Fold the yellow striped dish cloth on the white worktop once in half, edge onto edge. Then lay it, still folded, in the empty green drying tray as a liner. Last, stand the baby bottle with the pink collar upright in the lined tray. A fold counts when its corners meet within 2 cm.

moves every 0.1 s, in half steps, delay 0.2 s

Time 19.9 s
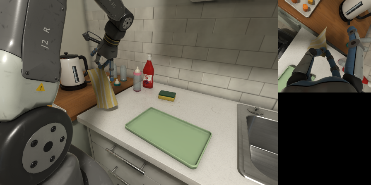C526 R456538395456583534562501578000t500496623i575500622m500507625r418500620e463472311

R447498436
R459500448
R469500461
R484500479
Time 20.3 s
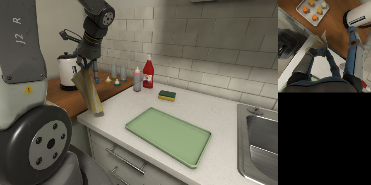C526 R443537381456583534560499580000t500496623i575500622m500507625r418500620e458467297

hold
hold
hold
hold
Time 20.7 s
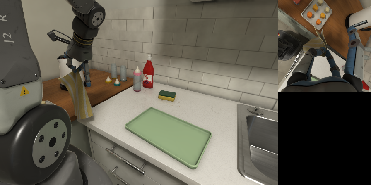C526 R439537376456583534560500580000t500496623i575500622m500507625r418500619e457467292

hold
hold
hold
hold
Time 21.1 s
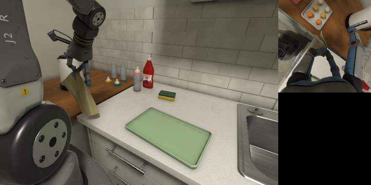C526 R439537376455583534560500580000t500496623i575500622m500507625r418500619e457467292

hold
hold
hold
hold
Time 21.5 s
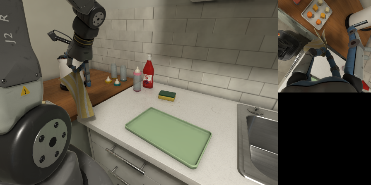C526 R439537377455583534560500580000t500496623i575500622m500507625r418500619e457467292

hold
hold
hold
hold
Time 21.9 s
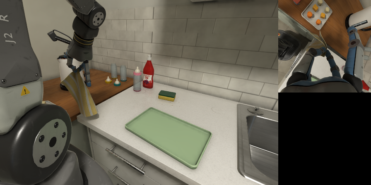C526 R439537377455583534560500580000t500496623i575500622m500507625r418500619e457467292

hold
hold
hold
hold
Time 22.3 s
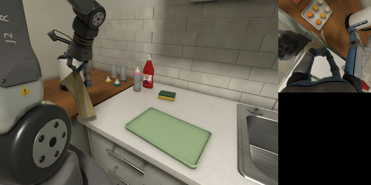C526 R439537377455583534560500580000t500496623i575500622m500507625r417500619e457467292

hold
hold
hold
hold
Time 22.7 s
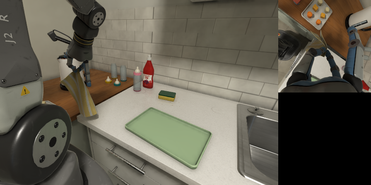C526 R439537377455583534560500580000t500496623i575500622m500507625r417500619e457467292

hold
hold
hold
hold
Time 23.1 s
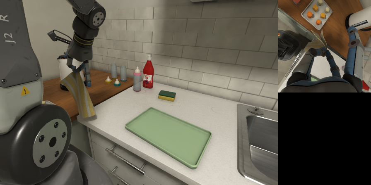C526 R439537377455583534560500580000t500496623i575500622m500507625r417500619e457467292

hold
hold
hold
hold
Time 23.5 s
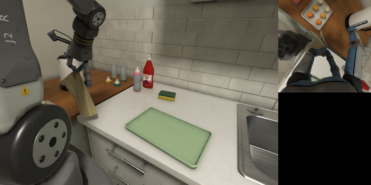C526 R439537377455583534560500580000t500496623i575500622m500507625r417500619e457467292

hold
hold
R516506515
R529518535
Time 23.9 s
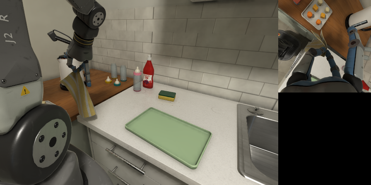C526 R439537377455583534560500580000t500496623i575500622m500507625r417500619e457467292

R538528549497500503500
R541536552493500508500
R541540552486500513500
R542538553481502515500
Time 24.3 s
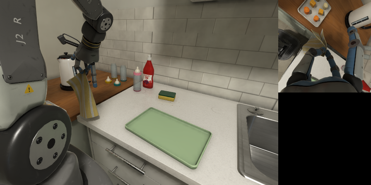C526 R444541383455583533560501580000t500496623i575500622m500507625r417500619e459468301

R545534554478506519500
R547530555476510520500
R550530552477516517500
R551534549478522514500
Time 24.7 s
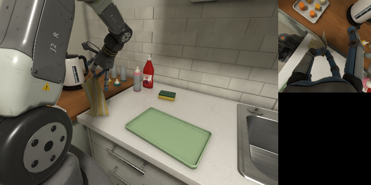C526 R453550395445581522560520577000t500496623i575500622m500507625r417500619e466477321

R552536542480530509500
R554540537481536507500
R555542528479540507500
R553544520479540507500
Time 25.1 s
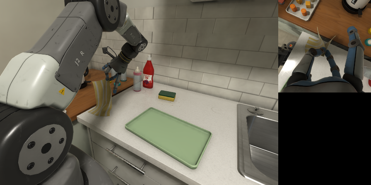C526 R464558406440578517568539562000t500496623i575500622m500507625r417500619e475491335

R543536513483532506500
R532526507488524503500
R516512501495512502500
hold
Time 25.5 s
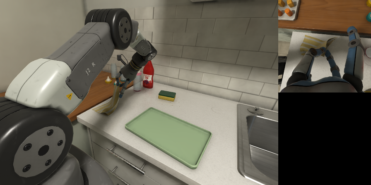C526 R475568412441578521579551534000t500496623i575500622m500507625r417500619e481501339

hold
hold
hold
R518504487495500502500
R536510477488498503500
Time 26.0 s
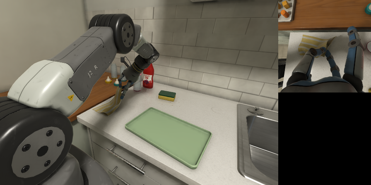C526 R477570412442578522581552528000t500496623i575500622m500507625r417500619e482503340

R545516473486498504500
R545520473486502504500
R540526473485508505500
R538528472483514506500
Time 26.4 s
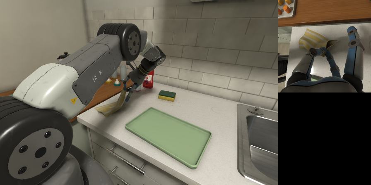C526 R484573408439578516579556524000t500496623i575500622m500507625r417500619e486507341

R534530473484518503500
R530532475486518502500
R526532479486518504500
R519526485490518502500
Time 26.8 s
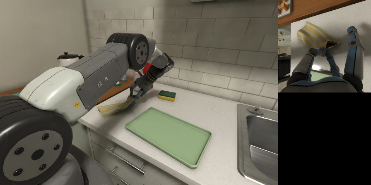C526 R492580403439578513579561508000t500496623i575500622m500507625r417500619e491513340

R510512489494512501500
hold
R499498498
hold
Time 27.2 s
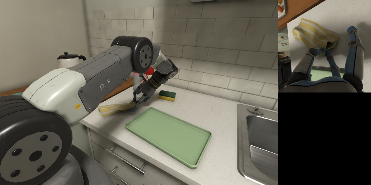C526 R496585400439578514578562496000t500496623i575500622m500507625r417500619e494515339

hold
R486476493512492497500
R470454492523484494500
R458438491529478491500
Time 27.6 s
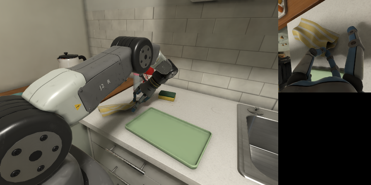C526 R495584400439578514578562497000t500496623i575500622m500507625r417500619e494515339

R454430490533476489500
R451426489537474490500
R450426488537472490500
R449428486535472490500
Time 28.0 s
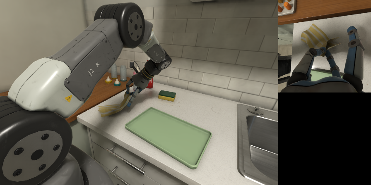C526 R486571399441578523581554524000t500496623i575500622m500507625r417500619e488498334

R447430485535474490500
R445432481537474490500
R444434479537472490500
R443436477537472490500
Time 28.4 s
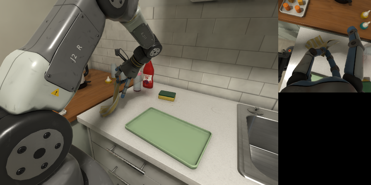C526 R475556397442575532577537553000t500496623i575500622m500507625r417500619e479484325

R443440476537472490500
R441446472537472490500
R439454468535474490500
R444468464520484495500
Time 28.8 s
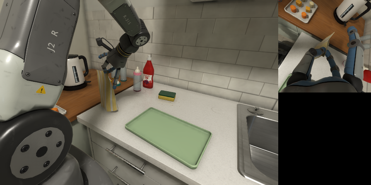C526 R462542392440569541565512575000t500496623i575500622m500507625r417500619e470474314

R447482461506494499500
R449494460
R452500458
R458502462
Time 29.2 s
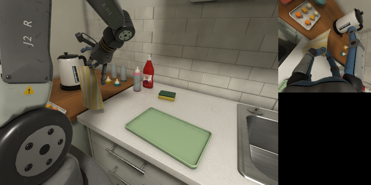C526 R450537385439566544558499582000t500496623i575500622m500507625r417500619e463469303

R469502470
R484500483
hold
hold
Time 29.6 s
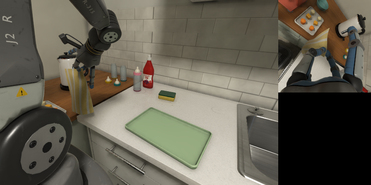C526 R441537378439566543557500582000t500496623i575500622m500507625r417500619e459467295

hold
hold
hold
hold
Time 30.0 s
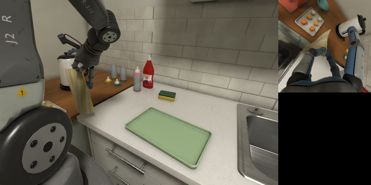C526 R441537378438566543557500582000t500496623i575500622m500507625r417500619e459467295

hold
hold
hold
hold
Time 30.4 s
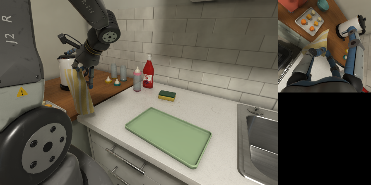C526 R441537378438566543557500582000t500496623i575500622m500507625r417500619e459467295

hold
R518496510500504500500
R537496523500508500500
R553496533497512499500
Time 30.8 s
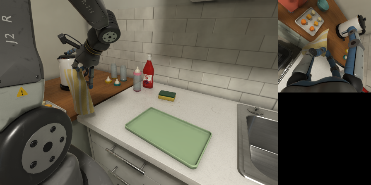C526 R441537378439566543558500582000t500496623i575500622m500507625r417500619e459467295

R564494543497514497500
R573494550498516496500
R577494553498518496500
R580494554497518497500
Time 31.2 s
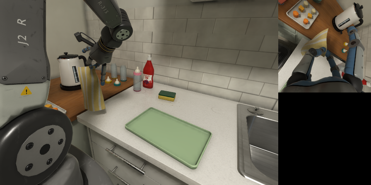C526 R454537387443568547565501576000t500496623i575500622m500507625r417500619e462468300

R580494554497518497500
R578496555498518496500
R574496552498518496500
R573498550498518496500
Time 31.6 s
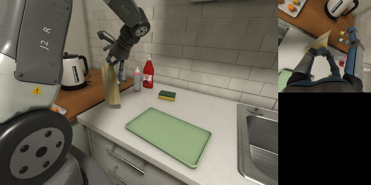C526 R471536400452570552574501567000t500496623i575500622m500507625r417500619e469472310

R571498549498518496500
R573498550498518496500
R571498549498518496500
R564498543499516498500
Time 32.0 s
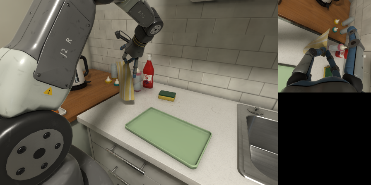C526 R487537412460572556582501557000t500496623i575500622m500507625r417500619e476479319

R554498537499514498500
R541498527499510498500
R528498518499506498500
R514498507
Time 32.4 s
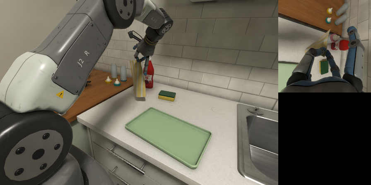C526 R501537422468574559588500548000t500496623i575500622m500507625r417500619e482488328

R504496500502502499500
R501496497
hold
hold
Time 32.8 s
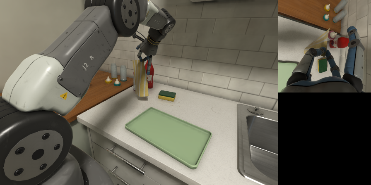C526 R504537424470574559589500546000t500496623i575500622m500507625r417500619e485492331

hold
hold
hold
hold
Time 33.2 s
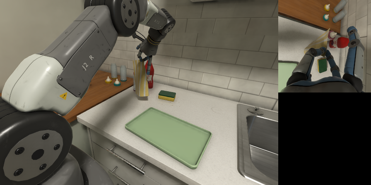C526 R504537424470574560589500546000t500496623i575500622m500507625r417500619e485492331

hold
hold
hold
hold
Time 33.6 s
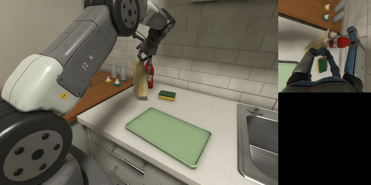C526 R504537424470574560589500546000t500496623i575500622m500507625r417500619e485492331

hold
hold
hold
hold
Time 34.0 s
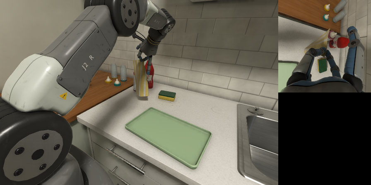C526 R504537424470574560589500546000t500496623i575500622m500507625r417500619e485492331

hold
hold
hold
R478508486
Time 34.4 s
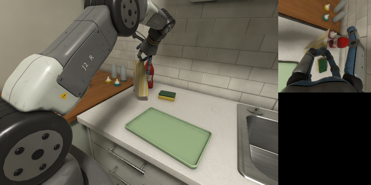C526 R504537424470574560589500546000t500496623i575500622m500507625r417500619e485492331

R458518475
R444528469505500498500
R440538466512498492500
R438544465517494490500
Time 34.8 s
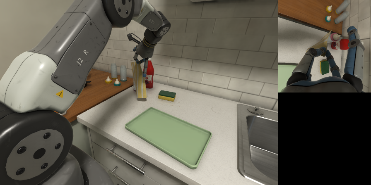C526 R498540421470574560589499546000t500496623i575500622m500507625r417500619e482488328

R439544464519488489500
R439538462515478489500
R440534461510464489500
R440532461502450490500
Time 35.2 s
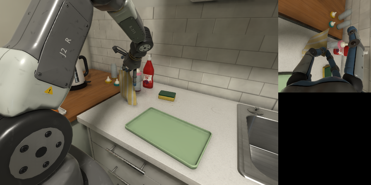C526 R482551413470568567584485553000t500496623i575500622m500507625r417500619e473478320

R447532461496444491500
R454534462490442487500
R459538459489444481500
R463542453503454472500
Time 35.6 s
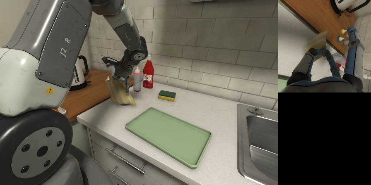C526 R471557405453570554560481578000t500496623i575500622m500507625r417500619e473479321

R469544451516466468500
R475536454520476471500
R484526465517486479500
R493514481510492489500
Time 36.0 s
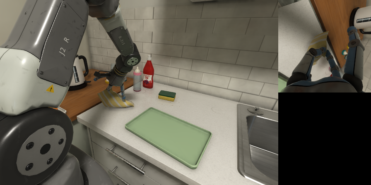C526 R463567396454578542527468591000t500496623i575500622m500507625r417500619e471479322

R499504494
R501498497
hold
hold
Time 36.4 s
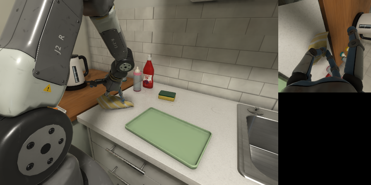C526 R462570393457579545520460590000t500496623i575500622m500507625r417500619e469477320

hold
hold
hold
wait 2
R498476496496496502500
